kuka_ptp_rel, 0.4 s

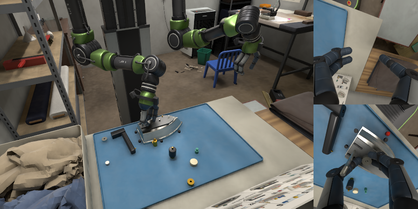R joints -42 -7 101 -40 -93 -94, 378 -50 879, 0 -1 -100, -68 73 0, 17, tips 0 -18 144, 12 13 144, -12 20 146. L joints 23 -3 121 -41 -105 -117, 380 422 1018, 0 0 -100, -20 98 0, 60, tips 0 39 137, 12 -38 138, -12 -38 138. Torso joints 749. Base. Camera 975 -220 1419, -76 27 -59, 36 93 -4

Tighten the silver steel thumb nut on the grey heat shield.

R: PTP_REL {A1 0.02, A2 -0.04, A3 0.05, A4 0.01, A5 0.02, A6 -0.01}
R: GRIP(24.9)
R: SET_thumb({thumb_x 0.0, thumb_y -3.6, thumb_z 1.5})
R: SET_index({index_x 0.0, index_y 4.0, index_z 1.7})
L: PTP_REL {A1 -0.04, A2 -0.03, A3 0.06, A4 -0.03, A5 -0.03, A6 0.01}
L: GRIP(59.6)
